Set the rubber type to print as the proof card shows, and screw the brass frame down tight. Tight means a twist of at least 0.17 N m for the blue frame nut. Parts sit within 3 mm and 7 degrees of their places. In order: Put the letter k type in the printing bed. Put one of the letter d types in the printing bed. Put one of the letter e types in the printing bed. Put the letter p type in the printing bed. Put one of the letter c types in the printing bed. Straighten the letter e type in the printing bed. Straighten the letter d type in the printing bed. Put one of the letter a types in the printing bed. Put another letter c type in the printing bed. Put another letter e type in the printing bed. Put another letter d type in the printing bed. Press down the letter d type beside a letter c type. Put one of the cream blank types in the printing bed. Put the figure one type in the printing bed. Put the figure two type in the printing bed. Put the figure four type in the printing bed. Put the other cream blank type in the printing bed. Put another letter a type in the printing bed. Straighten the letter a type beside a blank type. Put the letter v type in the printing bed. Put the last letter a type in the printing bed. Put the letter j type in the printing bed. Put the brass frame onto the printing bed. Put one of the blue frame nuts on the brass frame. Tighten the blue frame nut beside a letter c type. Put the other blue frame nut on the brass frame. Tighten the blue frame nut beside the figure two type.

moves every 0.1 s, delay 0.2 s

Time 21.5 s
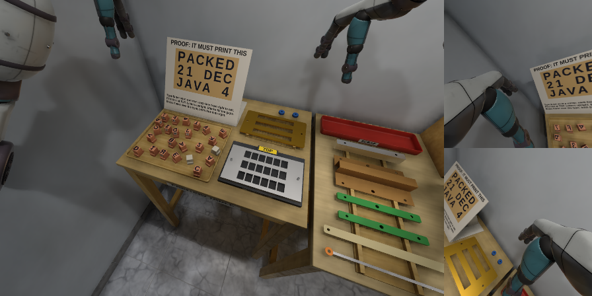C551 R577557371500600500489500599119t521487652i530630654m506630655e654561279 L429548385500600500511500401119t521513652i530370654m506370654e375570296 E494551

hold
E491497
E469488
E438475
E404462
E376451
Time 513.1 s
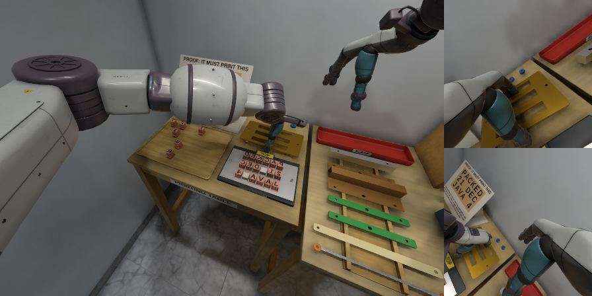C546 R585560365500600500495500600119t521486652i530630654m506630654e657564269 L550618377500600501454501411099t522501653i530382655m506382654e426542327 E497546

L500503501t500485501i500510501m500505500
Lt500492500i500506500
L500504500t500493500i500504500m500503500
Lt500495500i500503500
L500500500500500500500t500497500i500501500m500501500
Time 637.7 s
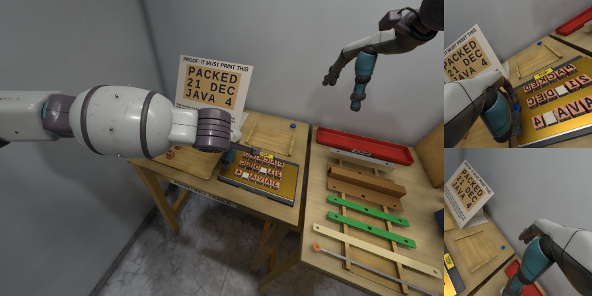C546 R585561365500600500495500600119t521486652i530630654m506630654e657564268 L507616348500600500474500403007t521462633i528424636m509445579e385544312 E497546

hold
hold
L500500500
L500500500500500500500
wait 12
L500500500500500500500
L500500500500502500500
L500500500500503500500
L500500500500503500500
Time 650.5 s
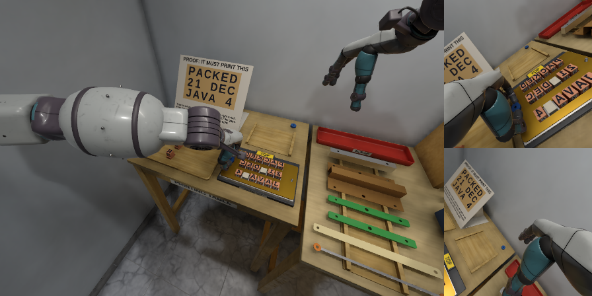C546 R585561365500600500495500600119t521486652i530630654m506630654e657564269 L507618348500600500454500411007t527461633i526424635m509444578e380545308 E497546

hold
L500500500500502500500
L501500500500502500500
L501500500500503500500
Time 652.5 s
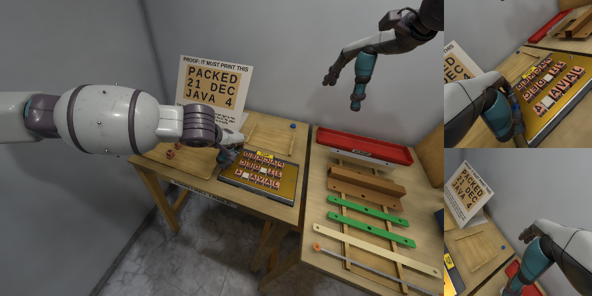C546 R585561365500600500495500600119t521486652i530630654m506630654e657564269 L507618348500600500440500420006t526462633i527425635m509444578e378543307 E497546

L498500502500506500500i502509495
L498500502500505500500
L498500502500504500500
hold
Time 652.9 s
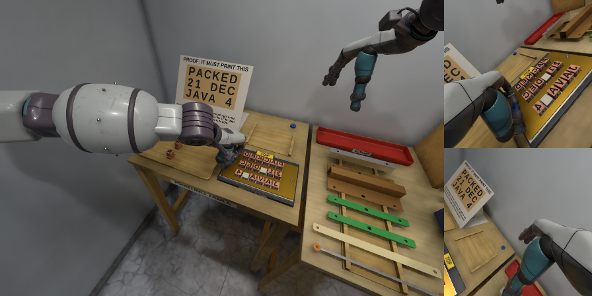C546 R585561365500600500495500600119t521486652i530630654m506630654e657564269 L507618348500600501435501424006t526462633i527425634m509444578e378542307 E497546

L498500502499502500500
L498500502499502500500
L498499503500502500500
L498499503500502500500
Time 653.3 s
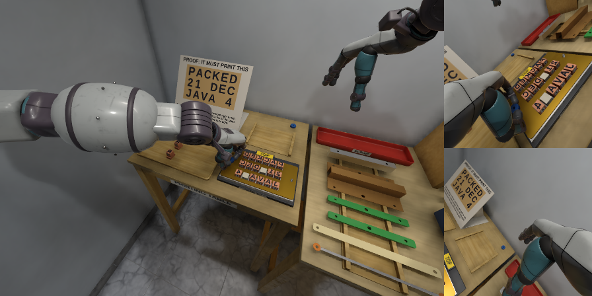C546 R585561365500600500495500600119t521486652i530630654m506630654e657564269 L507618348500600500432500427006t526461633i527425634m509444578e377542307 E497546

L498500502500502500500
L498500502500502500500
L498499502500502500500
L498499503500502500500
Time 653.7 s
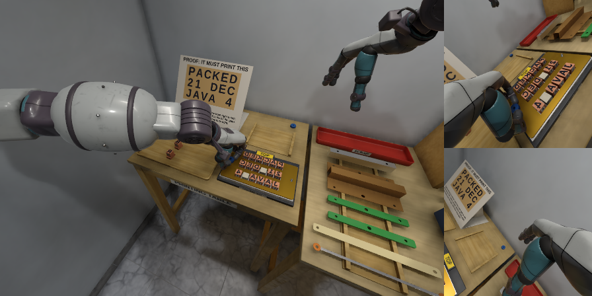C546 R585561365500600500495500600119t521486652i530630654m506630654e657564269 L507618348500600501430500429006t526461633i527425634m509444578e377541307 E497546

L498499503500502500500
L498499503500502500500
L498500502499502500500
L498500502499502499500t496490496
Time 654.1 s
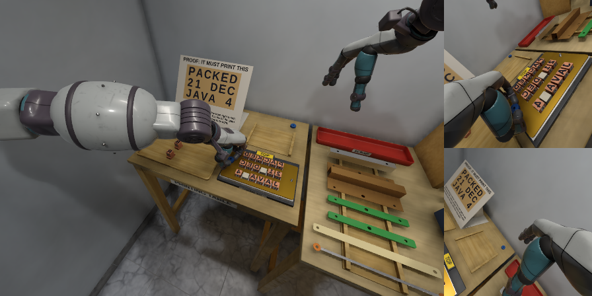C546 R585561365500600500495500600119t521486652i530630654m506630654e657564269 L508618348499600501428500431006t527461633i527425634m509444578e377541307 E497546

L498499502500502499500
L498499503500502500500e499495500
L498500503500502500500
L498500503500502500500
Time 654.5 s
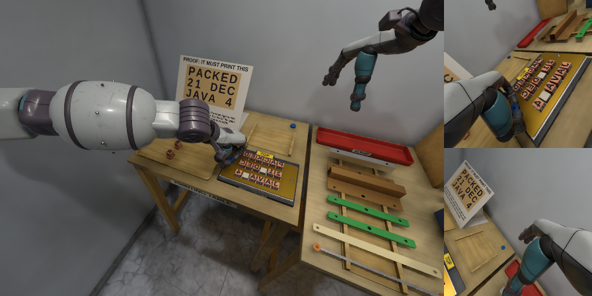C546 R585561365500600500495500600119t521486652i530630654m506630654e657564269 L508618348500600500426500432006t526461633i527425634m509444578e377541306 E497546

L498499503500502500500t496491496
L498500502499503500500
hold
L498499503500502500500
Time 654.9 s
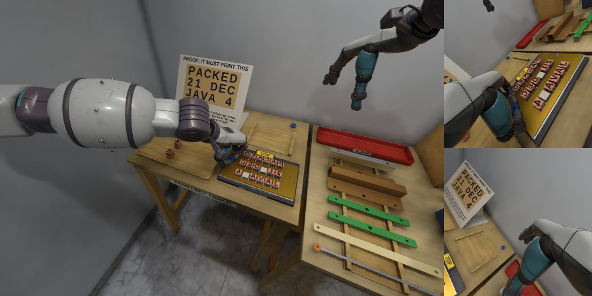C546 R585560365500600500495500600119t521486652i530630654m506630654e656564269 L508617347500600501425500434006t526461633i527425634m509444578e377539307 E497546

L498499503500502500500
L498499503500502500500
L500500500500499500500
hold
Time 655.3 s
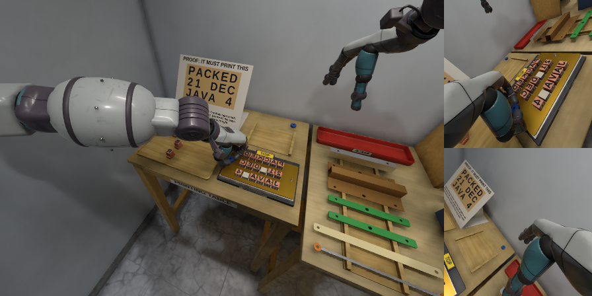C546 R585560365500600500495500600119t521486652i530630654m506630654e656564269 L508617347499600501423500436006t526461633i527425634m509444578e377539307 E497546

L499500501
hold
hold
Lt498487494i502512494
Lt498486493i502513493
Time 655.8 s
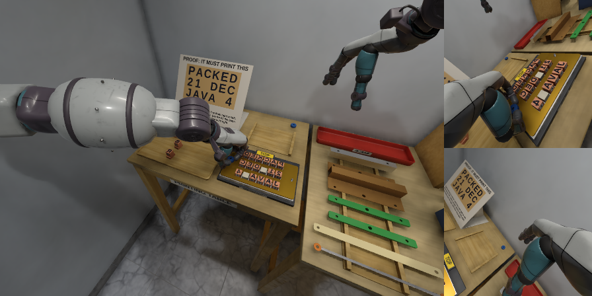C546 R585560365500600500495500600119t521486652i530630654m506630654e656564269 L508617347499600501423500436005t525461633i527426634m509444578e377539307 E497546

L498500502500501500500t499484493i503515493
L498499503500503500500
L498499504500504500500i502513494
L498499504500504500500
L498500504499504500500
L498500504499505500500
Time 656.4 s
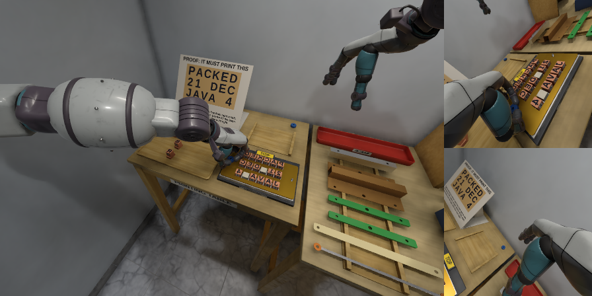C546 R585560365500600500495500600119t521486652i530630654m506630654e656564269 L508617347500600501421500438003t525460633i529428634m509444578e377539307 E497546

hold
L498500505500502500500
hold
Lt499487494i502511495
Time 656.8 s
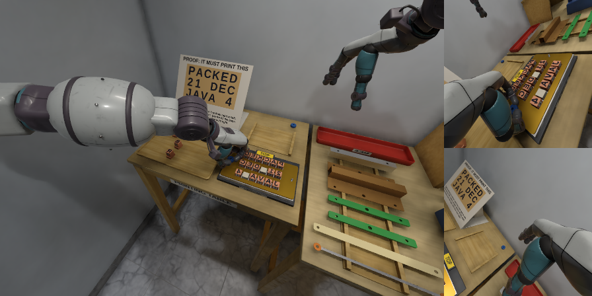C546 R585560365500600500495500600119t521486652i530630654m506630654e656564269 L508617347500600501418500443003t525459633i528428634m509444578e377538307 E497546

hold
hold
L500501501500500500500
hold
Lt499485494i501511495
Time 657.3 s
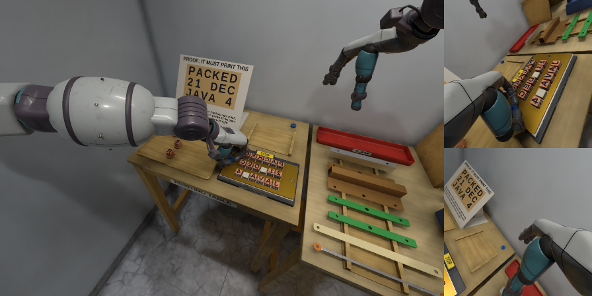C546 R585560365500600500495500600119t521486652i530630654m506630654e656564269 L508617347500600501418501443003t525460633i528429634m509444578e377538306 E497546

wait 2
L498500504499500500500t500493498i501505498
L497499506498500501500t500501500i501500500
L496499507498498501500
L496500506499496500500t499501499i500500499
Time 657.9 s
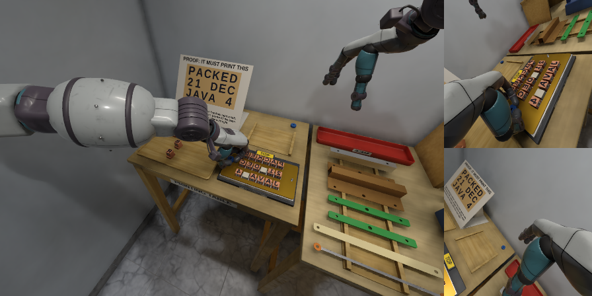C546 R585560365500600500495500600119t521486652i530630654m506630654e656564269 L508617346500600501418501443001t524458633i528430634m509444578e377539306 E497546

L496500505500492500500i500499499
L495500506500487500500t498501499i499498499
L495500507499484500500t499505500i499494499m500500502
L494500507499481501500t499509501i498488500m500501507e503503502
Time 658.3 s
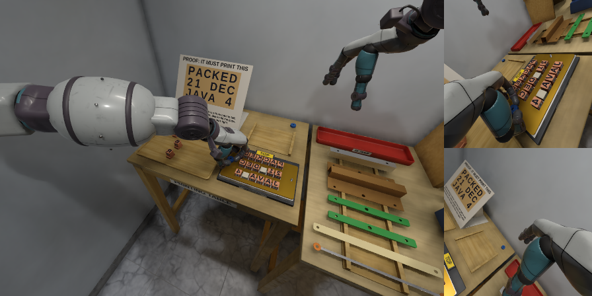C546 R585560365500600500495500600119t521486652i530630654m506630654e656564269 L508617347500600500421500439005t525461633i529428634m509444578e377539307 E497546

L495500505500480501500t499510501i497488500m500500507
L498500501501480500500t499505500i497492501m500500507
L499500499500481500500t500499500i498499501m500500507e508506506
L499500499500481500500t501496500i500502501m500501506
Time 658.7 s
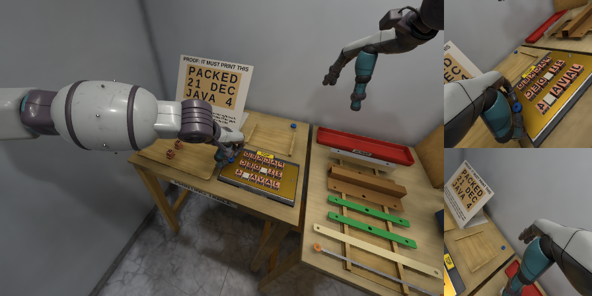C546 R585561365500600500495500600119t521486652i530630654m506630654e657564268 L506617348499600499439499421019t524470634i527416634m509445584e378542307 E497546

L500500499500481501500
L500500499501482501500m500500502
L500500499501484501500e514502508
L500500499500487501500
